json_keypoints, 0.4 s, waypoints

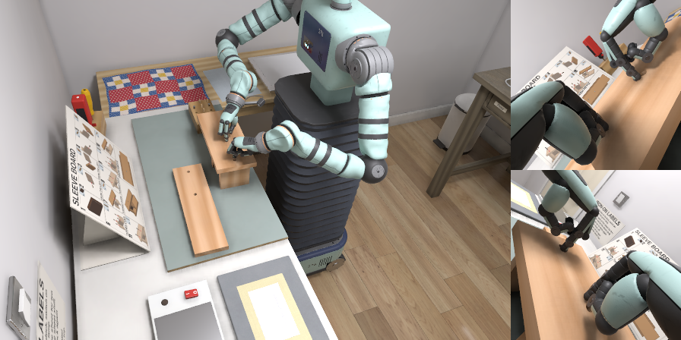R 409 99 996, 20 29 -94, 73 59 34, 0, tips 18 37 67, 14 41 104, 5 37 62. L 409 191 997, 26 -24 -94, -83 43 -34, 0, tips 18 -37 68, 15 -40 104, 5 -37 62. Base. Camera 716 1077 1867, -28 -65 -70, -94 35 5
{"right": {"points": [385.0, 65.0, 1108.8, 401.7, 93.3, 992.9, 416.3, 105.2, 999.7], "thumb": [17.7, 37.3, 67.4], "index": [14.4, 40.8, 104.4], "middle": [5.2, 36.8, 62.4]}, "left": {"points": [378.2, 219.8, 1109.5, 400.6, 195.6, 993.7, 417.3, 186.9, 1000.4], "thumb": [18.1, -37.1, 67.7], "index": [14.7, -39.9, 104.4], "middle": [4.8, -36.9, 62.4]}, "base": [0.0, 0.0, 0.000]}

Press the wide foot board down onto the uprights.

{"right": {"points": [386.3, 65.4, 1097.9, 402.5, 93.2, 981.9, 417.3, 105.2, 988.6], "thumb": [17.3, 37.0, 67.5], "index": [14.4, 40.6, 105.6], "middle": [5.3, 36.9, 62.3]}, "left": {"points": [380.0, 219.3, 1101.5, 402.0, 195.1, 985.6, 418.7, 186.4, 992.3], "thumb": [18.0, -37.2, 67.7], "index": [14.7, -39.8, 105.1], "middle": [4.9, -36.9, 62.3]}, "base": [0.0, -0.1, 0.000]}
